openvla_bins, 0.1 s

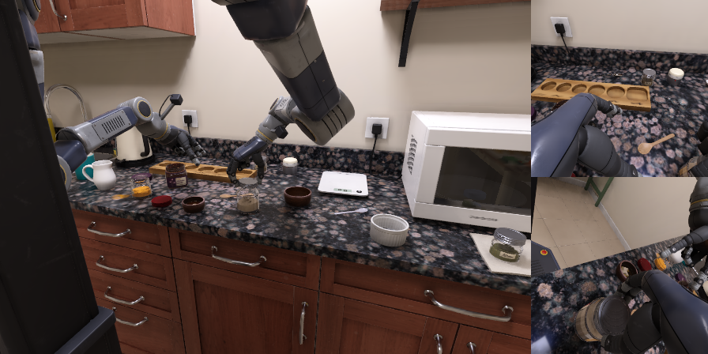R -57 13 877, 0 92 38, -98 7 -16, 52, tips 15 10 124, 24 78 125, 6 76 124, -10 43 56, -22 42 51. L -214 -64 913, 59 73 33, 9 35 -93, 92, tips 16 8 124, 23 -97 127, 6 -101 126, -10 -41 66, -21 -39 60. Base. Camera 409, -1 -94 -35

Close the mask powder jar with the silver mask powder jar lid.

128 128 128 128 128 128 98 128 128 128 128 128 128 128 128 128 128 128 128 128 128 128 128 128 128 128 128 128 244 128 128 128 128 128 128 128 128 128 128 128 128 128 128 128 128 128 128
